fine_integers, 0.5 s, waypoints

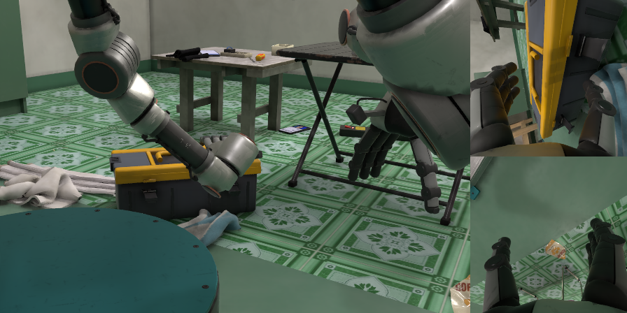R 514 -41 313, 0 0 -100, 0 100 0, 126, tips 0 -75 145, 23 74 147, 0 74 147, -23 74 147. L 471 570 160, 14 90 -41, -7 -40 -91, 110, tips 0 69 146, 23 -58 147, 0 -58 147, -23 -58 147. Camera -34 -608 589, 41 86 -30, 90 -43 2
51385,-4148,31312,2,-31414,-4,12610,0,-7531,14509,2303,7363,14674,0,7363,14674,-2303,7363,14674,47134,56964,15978,-19873,1624,-998,11016,0,6938,14577,2303,-5848,14699,0,-5848,14699,-2303,-5848,14699

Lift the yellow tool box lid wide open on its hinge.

51386,-4164,31301,-9,-31415,0,12610,0,-7528,14510,2303,7361,14675,0,7361,14675,-2303,7362,14675,42267,60008,15236,-19621,1601,-1019,8269,0,4443,14619,2303,-4662,14708,0,-4662,14708,-2303,-4662,14708
